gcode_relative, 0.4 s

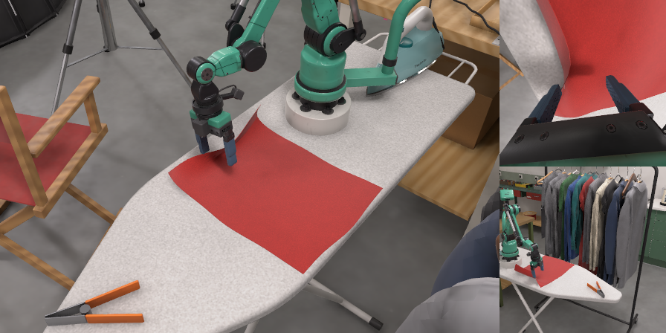R 159 -230 925, 12 12 -99, 71 69 17, 66. Camera 941 -236 1622, -73 6 -68, 9 100 0

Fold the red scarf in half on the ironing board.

G91 G1 X-7.0 Y-7.0 Z-0.8 A-2.4 B2.2 C0.0 S0.4
